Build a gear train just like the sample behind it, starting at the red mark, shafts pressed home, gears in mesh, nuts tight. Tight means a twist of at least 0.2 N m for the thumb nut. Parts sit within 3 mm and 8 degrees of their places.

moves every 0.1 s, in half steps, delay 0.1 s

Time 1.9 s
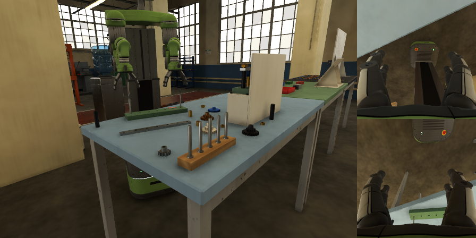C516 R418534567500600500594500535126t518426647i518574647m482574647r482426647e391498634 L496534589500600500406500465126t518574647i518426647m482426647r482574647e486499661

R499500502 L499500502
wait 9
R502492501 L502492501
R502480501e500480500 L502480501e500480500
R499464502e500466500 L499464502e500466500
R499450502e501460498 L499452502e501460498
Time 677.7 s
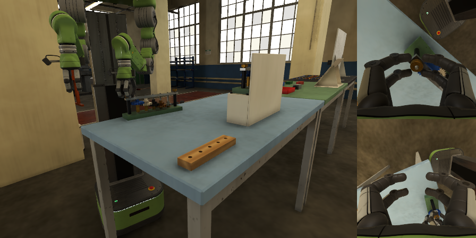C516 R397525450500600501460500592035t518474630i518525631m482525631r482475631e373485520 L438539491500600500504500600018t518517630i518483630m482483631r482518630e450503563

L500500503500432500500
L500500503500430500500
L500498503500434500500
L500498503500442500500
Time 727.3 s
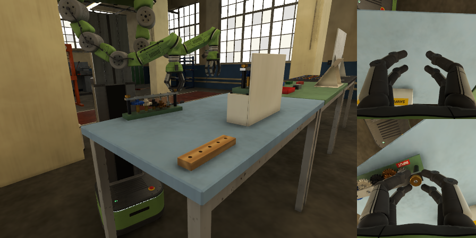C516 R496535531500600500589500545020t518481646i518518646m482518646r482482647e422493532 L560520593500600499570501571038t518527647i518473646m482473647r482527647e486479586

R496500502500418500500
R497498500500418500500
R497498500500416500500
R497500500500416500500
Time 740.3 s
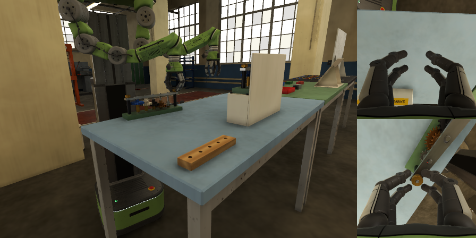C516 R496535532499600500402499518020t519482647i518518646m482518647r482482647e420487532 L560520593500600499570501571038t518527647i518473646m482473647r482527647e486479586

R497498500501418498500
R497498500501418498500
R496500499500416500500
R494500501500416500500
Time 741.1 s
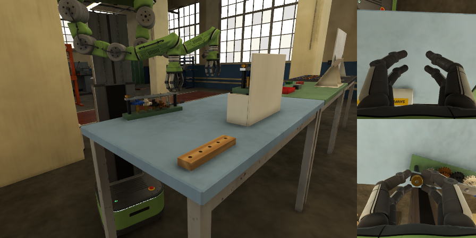C516 R496535532499600500458499409020t519482647i518518646m482518647r482482647e419483532 L560520593500600499570501571038t518527647i518473646m482473647r482527647e486479586

R497498500501418498500
R497498500500418500500
R497498500500424500500
R497498500500436500500
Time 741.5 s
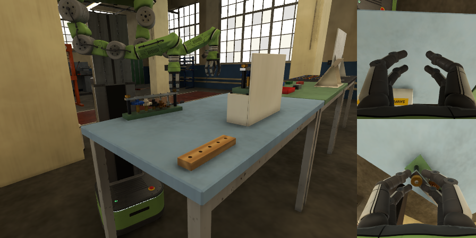C516 R496535532500600500509500400020t519482647i518518646m482518647r482482647e419481532 L560520593500600499570501571038t518527647i518473646m482473647r482527647e486479586

R497500500500452500500
R497500500500464500500
R497498500500476500500
hold
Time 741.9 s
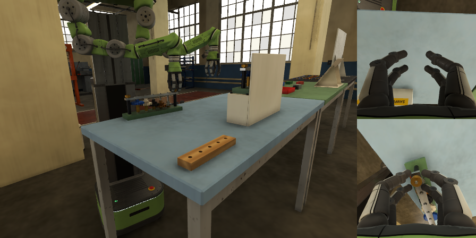C516 R496535532499600500537500407020t519482647i518518646m482518647r482482647e419479532 L560520593500600499570501571038t518527647i518473646m482473647r482527647e486479586

R497498500
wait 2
Rt500506500i500495500m500495500r500505500
hold
Rt500506500m500495500r500505500
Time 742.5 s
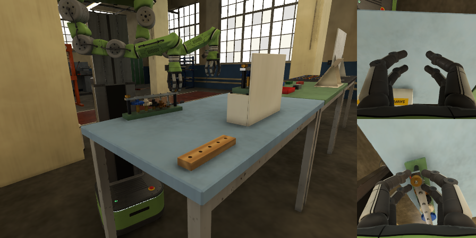C516 R496535532499600500538500407013t519486647i518515647m482515647r482485647e419479532 L560520593500600499570501571038t518527647i518473646m482473647r482527647e486479586

Rt500506500i500495500m500495500r500505500
Rt500506500i500495500m500495500r500505500
Rt500506500i500495500m500495500r500505500
Rt500505500i500495500m500494500r500505500
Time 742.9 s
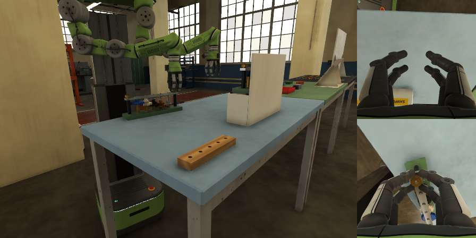C516 R496535532499600500537500407002t519492647i518511647m482511647r482489647e419479532 L560520593500600499570501571038t518527647i518473646m482473647r482527647e486479586

Ri500495500m500494500r500505500
Rt500502499i500499499m500498499r500502499
Rt500506498i500492497m500493497r500508497
R497498500500506500500t500509496i500488495m500489495r500512495
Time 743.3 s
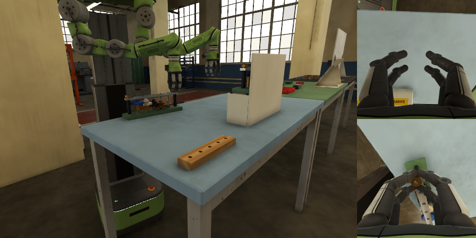C516 R496535532499600500537500407000t519495647i518508647m482507647r482492647e419479532 L560520593500600499570501571038t518527647i518473646m482473647r482527647e486479586

R497498500500516500500t500507497i500489496m500490496r500510496
R497498500500530497500t500508496i500488495m500489495r500511495
R497498500500542497500t500509495i500487494m500488494r500512494
R496498502500554500500t500512494i500484492m500485492r500515492
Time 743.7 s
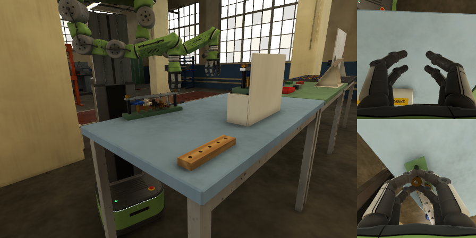C516 R496535532500600500518500402000t519496647i518507647m482506647r482494646e419481532 L560520593500600499570501571038t518527647i518473646m482473647r482527647e486479586

R498498503500566500500t499511495i500485493m500486493r500513494
R499498502500572500500r500513494
R499498502500574500500t499511495i500484493m500485493r500514494
R499498502500574500500t500513493i500482491m500483491r500516492
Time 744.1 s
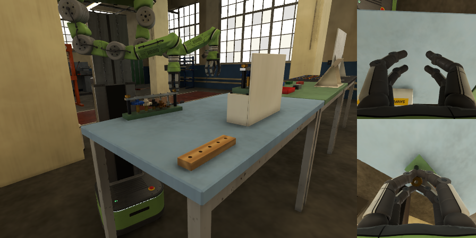C516 R496535532500600500467500406000t519496647i518507647m482506646r482495646e419483532 L560520593500600499570501571038t518527647i518473646m482473647r482527647e486479586

R499498502500574500500t500514493i500481490m500481490r500518491
R499498502500574500500t500515492i500480489m500480489r500518490
R499498502498574499500t499513493i500481490m500481490r500517491
R499498502498574499500
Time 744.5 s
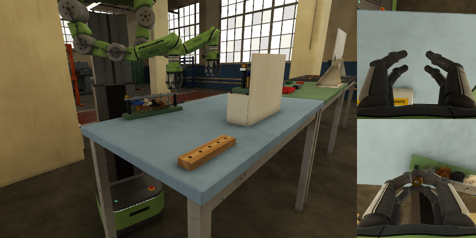C516 R496535532499600500426499432000t519497647i518507646m482506646r482495646e419485532 L560520593500600499570501571038t518527647i518473646m482473647r482527647e486479586

R499498502500574500500
R499498502500576500500
R497498500500576500500t500513493
R497498500500574500500
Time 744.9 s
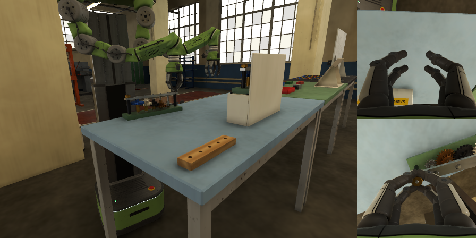C516 R496535532499600500401499489000t519497647i518507646m482506646r482495646e420487532 L560520593500600499570501571038t518527647i518473646m482473647r482527647e486479586

R499498502500574500500
R499498502498574499500
R497498500498574499500
R497498500500574500500
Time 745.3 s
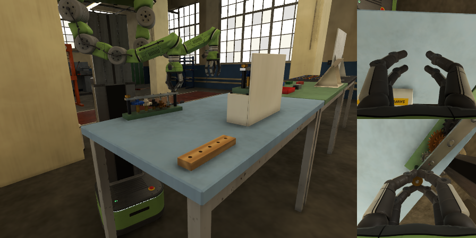C516 R496535532500600500410500543000t519497647i518507646m482506646r482495646e420489532 L560520593500600499570501571038t518527647i518473646m482473647r482527647e486479586

R497498500500574500500
R496498502500574500500i500480490
R498498503500574500500
R498498503500574500500
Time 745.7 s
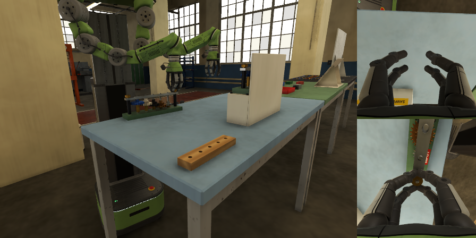C516 R496535531500600500440500580000t519496647i518507646m482506646r482495646e421490532 L560520593500600499570501571038t518527647i518473646m482473647r482527647e486479586

R499498502500574500500
R499498502500574500500
R499498502500574500500
R499498502500576500500
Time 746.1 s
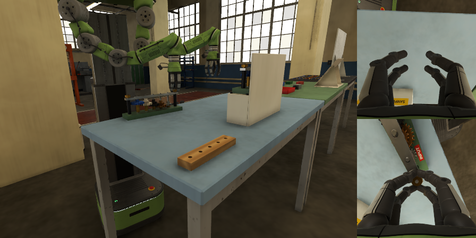C516 R496535531499600500491500600000t519496647i518507646m482506646r482495646e421492532 L560520593500600499570501571038t518527647i518473646m482473647r482527647e486479586

R499498502498574499500
R499498502498574499500t499515492r500518490
R497498500500574500500
R498498499500574500500t499512494m500481490
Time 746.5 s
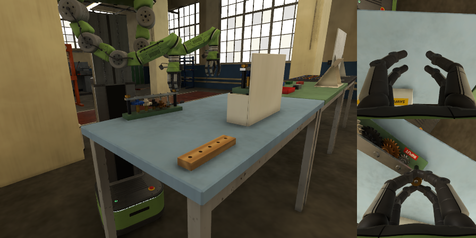C516 R496535531499600500551500586000t519498646i518505646m482506646r482495646e422493532 L560520593500600499570501571038t518527647i518473646m482473647r482527647e486479586

R498498499500574500500i500483491r500517491
R499498502500574500500
R499498502498574499500i500484491m500482490
R497498500498576499500t499511494m500482491
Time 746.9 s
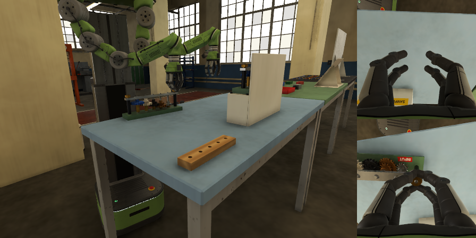C516 R496535531499600500589501546000t519497646i518505646m482506646r482495646e422494532 L560520593500600499570501571038t518527647i518473646m482473647r482527647e486479586

R497498500501576498500
R497498500501574498500t499512493
R497498500500574500500i500483491m500481490r500518490
R497500500500574500500
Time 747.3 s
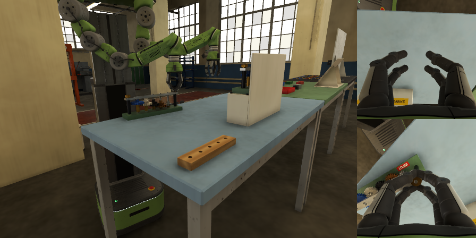C516 R496535531500600500600500492000t519497646i518504645m482506646r482495646e422495532 L560520593500600499570501571038t518527647i518473646m482473647r482527647e486479586

R497498500498574499500
R497498500500568500500
R497498500500560500500
R499498502500548500500t500511495i500486493m500486493r500513493
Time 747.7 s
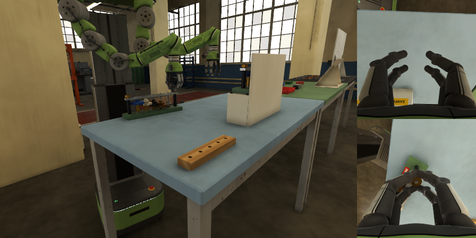C516 R495535531500600500586500449000t519497646i518504645m482503645r482497645e422496532 L560520593500600499570501571038t518527647i518473646m482473647r482527647e486479586

R499498502500538500500i500488494m500487494r500511494
R499498502500524500500t499510496
Rt499512494i500486492m500485492r500513493
Rt499513493i500483491m500483490r500515492
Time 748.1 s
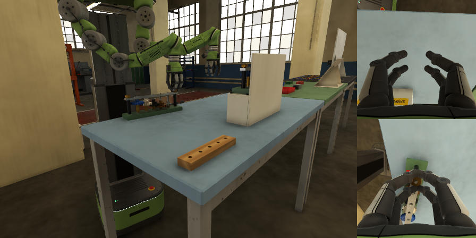C516 R496535531499600500571500429000t519497646i518504646m482504646r482497645e423496532 L560520593500600499570501571038t518527647i518473646m482473647r482527647e486479586

Rt499514493r500516492
hold
Rt499511494i500485492m500485492r500513493
Rt499501498i500496497m500496497r500501498
Rt499489500i500509500m500509500r500489501
Rt500485500i500513501m500514501r500485502
Rm500516502r500483503
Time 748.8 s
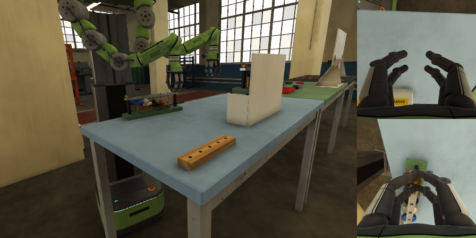C516 R496535531500600500571500429000t519493646i518507645m482506645r482494644e423496532 L560520593500600499570501571038t518527647i518473646m482473647r482527647e486479586

Rr500486502
R494498501m500504501r500492501
Rr500499500
R496498499500494500500m500499500r500502500
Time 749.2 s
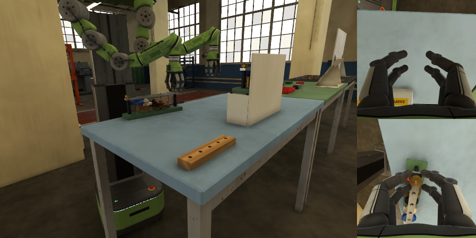C516 R496535532500600500571500430019t519482646i518517646m482519647r482479647e422496532 L560520593500600499570501571038t518527647i518473646m482473647r482527647e486479586

R497500500500484500500r500503500
R497500500500470500500
R497498500500458500500
R497498500500444500500
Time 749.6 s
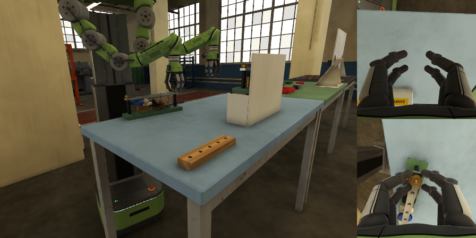C516 R496535532499600500582501442019t519482646i518518646m482518647r482481647e422496532 L560520593500600499570501571038t518527647i518473646m482473647r482527647e486479586

R496498502501428498500
R496498502501420498500
R497498500500418500500
R497498500500418500500
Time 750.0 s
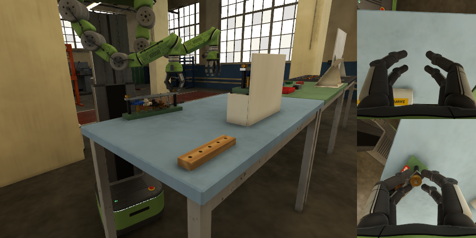C516 R496535531500600500600500500019t519482646i518518646m482518647r482482647e422495532 L560520593500600499570501571038t518527647i518473646m482473647r482527647e486479586

R497498500500418500500
R497500500500416500500
R497498500500416500500
R497498500500418500500
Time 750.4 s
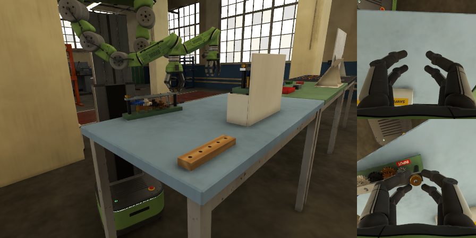C516 R496535531500600500581500558019t519482646i518518646m482518647r482482647e422494532 L560520593500600499570501571038t518527647i518473646m482473647r482527647e486479586

R497498500500418500500
R496498502500416500500
R496498502501418498500
R497498500501418498500
